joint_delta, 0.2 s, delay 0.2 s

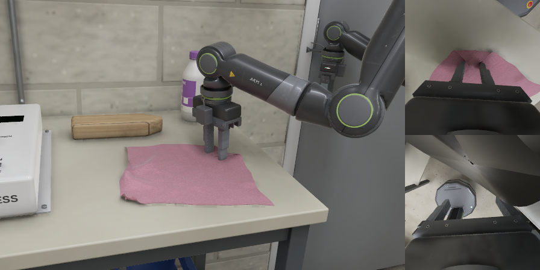R joints -8 -3 122 -3 -114 -3, 325 -234 855, 0 0 -100, 0 -100 0, 110. L joints 13 18 92 22 -106 -109, 463 312 834, -3 -7 -100, -91 41 0, 35. Torso joints 811. Camera 129 1100 1207, 40 -84 -37, -89 -44 6

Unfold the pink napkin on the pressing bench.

L500498502495500500489
